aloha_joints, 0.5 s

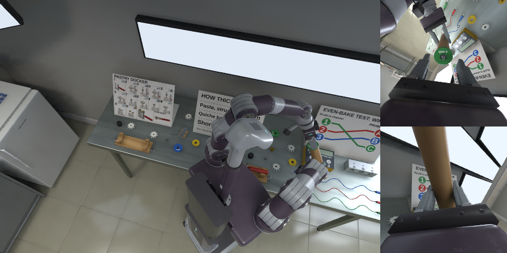R joints -8 24 73 94 0 -114 152, 477 -128 247, 96 14 22, 2 -89 46, 44. L joints -24 3 8 104 27 42 -24, 425 -44 410, 26 -45 -86, 55 80 -25, 65. Torso joints 826. Base. Camera -329 -184 1474, 27 43 -86, 83 -56 -2
[-0.415, 0.052, 0.146, 1.817, 0.472, 0.726, -0.421, 0.69, -0.142, 0.426, 1.268, 1.632, -0.004, -1.983, 2.654, 0.46, 0.826, 0.000, 0.000, 0.000]

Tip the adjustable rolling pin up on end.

[-0.290, -0.139, 0.213, 2.066, 0.554, 0.632, -0.378, 0.55, -0.142, 0.426, 1.267, 1.632, -0.005, -1.984, 2.654, 0.35, 0.827, 0.000, 0.000, 0.000]
